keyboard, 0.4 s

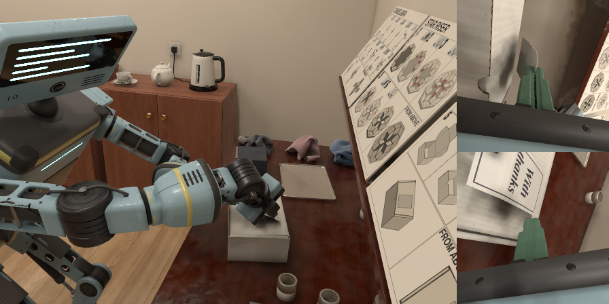R 131 534 770, 40 75 53, 64 -64 42, 0. L 59 547 847, 100 6 -1, 6 -100 0, 0. Base. Camera 669, 2 43 90, 100 -4 0

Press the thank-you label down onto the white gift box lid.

R> d5 f9 w26 L> f13 j3
